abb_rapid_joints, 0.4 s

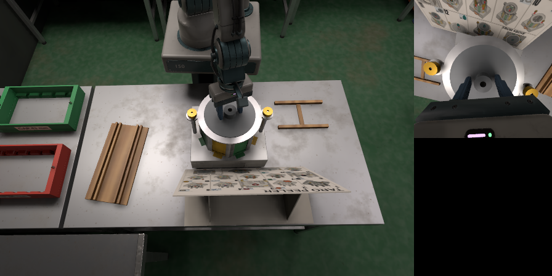R joints -19 14 0 140 1 19 -6, 383 116 204, 10 4 -99, 41 -91 0, 54. Torso joints 595. Base. Camera 780 86 848, -43 -5 -90, -6 100 -3
MoveAbsJ [-19.3,14.4,0.1,139.7,1.3,19.4,-5.8], vmax, fine, tool0;
g_MoveTo 53.6;
Set_torso [595.5];
Set_base [0.0,0.0,0.0];

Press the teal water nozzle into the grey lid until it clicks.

MoveAbsJ [-19.5,7.0,0.1,137.4,0.8,29.1,-5.1], vmax, fine, tool0;
